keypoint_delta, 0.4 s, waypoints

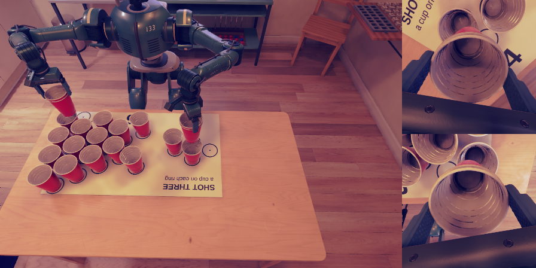R -625 711 725, 0 100 0, -98 0 -19, 93. L -35 707 575, 0 100 0, -37 0 93, 91. Base. Camera 975, 1 81 58, 100 -1 0

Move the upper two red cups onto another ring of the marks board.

R563507532497500482502501522 L500502554468500477531500526 B500500500
